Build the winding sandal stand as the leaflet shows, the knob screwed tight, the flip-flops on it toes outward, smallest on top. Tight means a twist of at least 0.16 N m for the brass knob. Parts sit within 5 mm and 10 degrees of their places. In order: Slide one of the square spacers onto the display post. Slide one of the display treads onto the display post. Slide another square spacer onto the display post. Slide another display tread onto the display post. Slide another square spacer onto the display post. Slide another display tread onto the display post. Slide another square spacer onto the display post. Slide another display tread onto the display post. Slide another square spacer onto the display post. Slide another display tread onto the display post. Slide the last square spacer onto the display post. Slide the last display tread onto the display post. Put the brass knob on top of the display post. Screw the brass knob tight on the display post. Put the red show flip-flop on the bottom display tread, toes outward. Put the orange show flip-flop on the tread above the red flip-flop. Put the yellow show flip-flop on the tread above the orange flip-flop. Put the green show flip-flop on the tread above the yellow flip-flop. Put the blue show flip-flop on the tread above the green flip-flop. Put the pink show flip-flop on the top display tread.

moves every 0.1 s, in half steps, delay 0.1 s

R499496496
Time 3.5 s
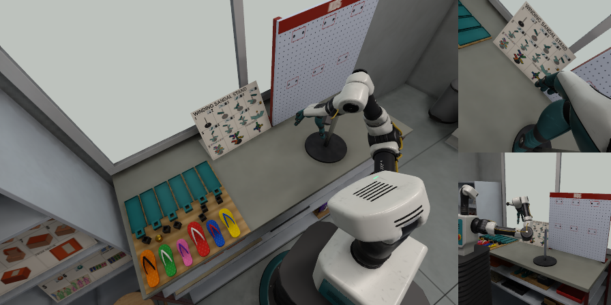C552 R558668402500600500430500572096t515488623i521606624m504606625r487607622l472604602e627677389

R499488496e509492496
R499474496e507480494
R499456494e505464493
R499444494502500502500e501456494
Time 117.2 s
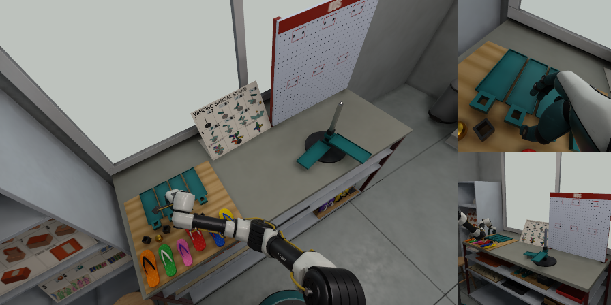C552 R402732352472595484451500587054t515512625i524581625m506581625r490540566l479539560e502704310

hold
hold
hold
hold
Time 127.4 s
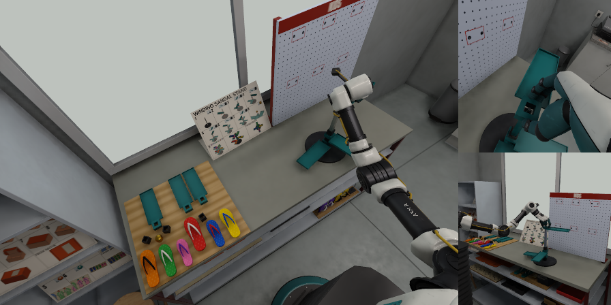C552 R604673443482594528576495565033t515523624i524572626m506572625r490543556l478542551e602674347

hold
hold
R499516496
R499540494500500500500
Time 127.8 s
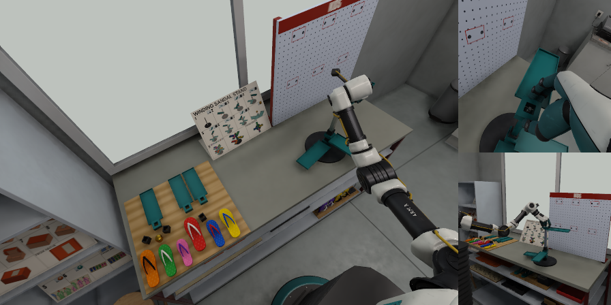C552 R604673443482594528576495565033t515523624i524572626m506572625r490543556l478542551e603675347

R499564496
R498580498
R497592497
R497594497502500502500
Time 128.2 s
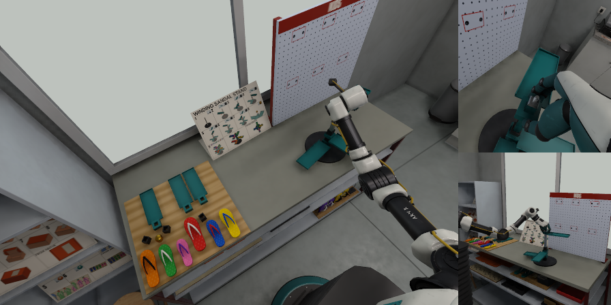C552 R604686443482595527576496565033t515523624i524572626m506572625r490543556l478542551e606682344

R497592497
R497582497
R499560496500500500500
R499540496
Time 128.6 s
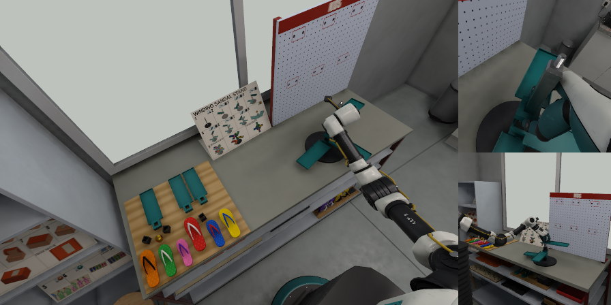C552 R604708443482594528576496564033t515523624i524572626m506572625r490543556l478542551e609692338

R499526496
R499520496
Rt503537485i497475491m500484494
R499498496
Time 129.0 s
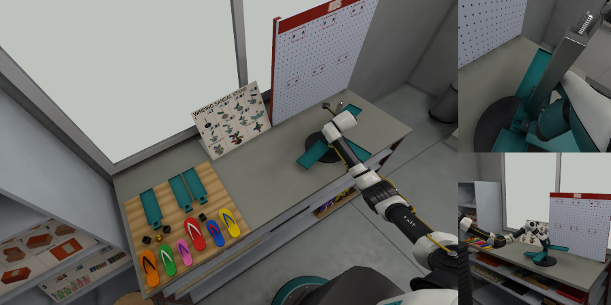C552 R604714443482594528576496564033t515523624i524572626m506572625r490543556l478542551e610693337

hold
hold
R497498497500500500500t502520495i498487497m500492498
Rt501500500i499500500m500499500
Rt500498500i500502500m500502500
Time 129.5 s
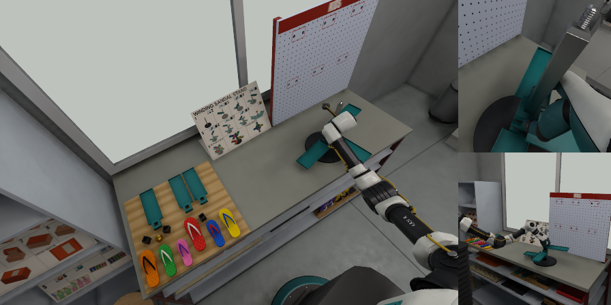C552 R604714443481594528577496564034t514523624i524572625m507572625r490543556l478542551e610693337

Rt500496500i500504500m500504500
Rt500489500i500509500m500510500r500499502l500499501
Ri500509499m499511500r500497503l501497503
Rt500494500i500505500m499511500r500498506l500498504
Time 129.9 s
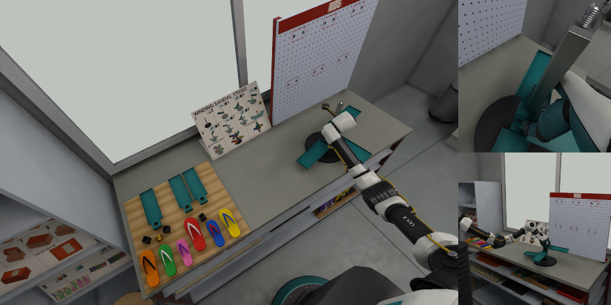C552 R603715443481594528576496564044t515518624i524577626m507577625r490543556l478542551e609694337

Ri500501500m499507500r500499504l501499506
R506484492i500498500m499504500
R513464483498500498500m500499500r500500502l501500504
R516454462493500495500i500499500m500494500r500500502l500500502
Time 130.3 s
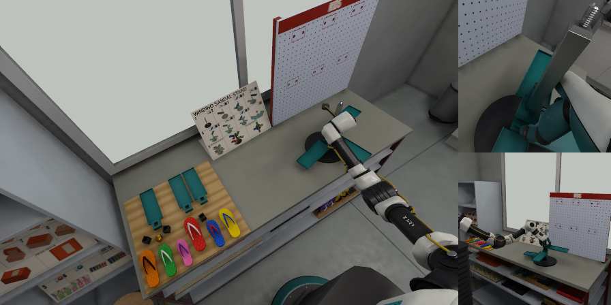C552 R604714443481594528576496564059t515512624i524582625m506588625r490540562l479540557e610694337

R517458437490500492500m500493500r500500502
R491480424r500500502l500500501
R444508422502500500500r500500502
R408538428508500508500r500500502
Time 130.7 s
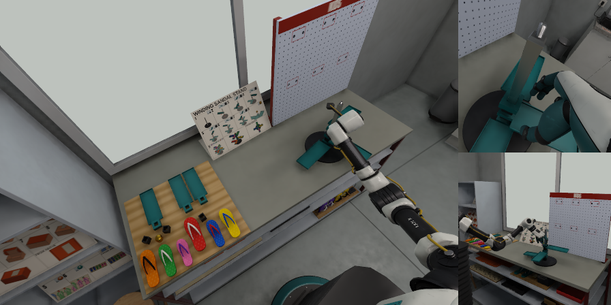C552 R604707430485596524576496564055t515512624i524581625m506582625r490540564l478540559e616699332

R401558442513498513500
R410574465516496517500
R419584487519494520500
R420580508517492523500
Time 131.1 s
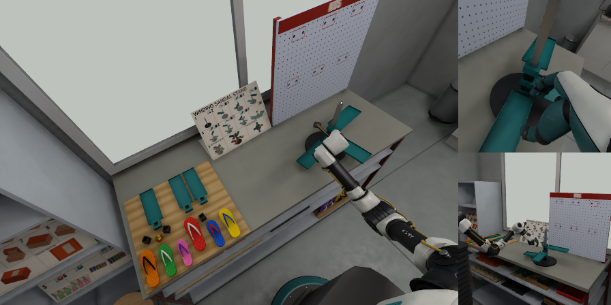C552 R586719421477592532576496565055t515512624i524581625m506581625r490540566l479540559e610709322

R413568522515492521500
R417548525512494516500
R436530516508496510500
R461516509506496507500
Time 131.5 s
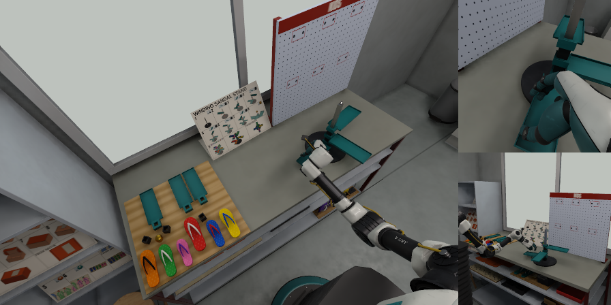C552 R568734425463584540573500569054t515512624i524581625m506581625r490540566l479540559e600714316

R484504502
hold
hold
hold
